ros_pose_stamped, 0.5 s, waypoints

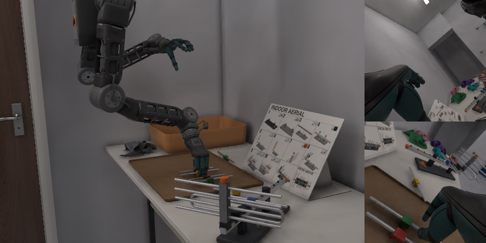R 319 -235 51, 0 0 -100, 8 -100 0, 7, tips 15 31 124, 15 63 125, 6 44 75, -10 40 67. L 359 121 459, 25 -66 -71, -24 67 -70, 96, tips 15 12 123, 21 -106 124, 4 -106 125, -13 -107 122. Base. Camera -186 -1776 579, 27 94 -20, 96 -28 -4
right_pose: {position: {x: 0.3192, y: -0.2350, z: 0.0510}, orientation: {x: 0.999, y: 0.039, z: 0.002, w: 0.002}}
right_gripper: {position: 0.0071}
right_thumb: {thumb_x: 0.0147, thumb_y: 0.0312, thumb_z: 0.1243}
right_index: {index_x: 0.0153, index_y: 0.0627, index_z: 0.1254}
right_middle: {middle_x: 0.0062, middle_y: 0.0439, middle_z: 0.0747}
right_ring: {ring_x: -0.0099, ring_y: 0.0404, ring_z: 0.0665}
left_pose: {position: {x: 0.3588, y: 0.1213, z: 0.4591}, orientation: {x: -0.162, y: 0.911, z: -0.374, w: 0.068}}
left_gripper: {position: 0.0960}
left_thumb: {thumb_x: 0.0151, thumb_y: 0.0120, thumb_z: 0.1231}
left_index: {index_x: 0.0211, index_y: -0.1057, index_z: 0.1242}
left_middle: {middle_x: 0.0040, middle_y: -0.1062, middle_z: 0.1253}
left_ring: {ring_x: -0.0125, ring_y: -0.1069, ring_z: 0.1215}
base: {forward: 0.0000, left: 0.0000, turn_left: 0.000}

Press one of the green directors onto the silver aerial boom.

right_pose: {position: {x: 0.3220, y: -0.2371, z: 0.0277}, orientation: {x: 0.999, y: 0.038, z: 0.002, w: 0.001}}
right_gripper: {position: 0.0072}
right_thumb: {thumb_x: 0.0146, thumb_y: 0.0311, thumb_z: 0.1243}
right_index: {index_x: 0.0156, index_y: 0.0629, index_z: 0.1253}
right_middle: {middle_x: 0.0061, middle_y: 0.0440, middle_z: 0.0740}
right_ring: {ring_x: -0.0099, ring_y: 0.0402, ring_z: 0.0662}
left_pose: {position: {x: 0.3588, y: 0.1215, z: 0.4590}, orientation: {x: -0.162, y: 0.911, z: -0.374, w: 0.068}}
base: {forward: 0.0005, left: 0.0000, turn_left: 0.000}
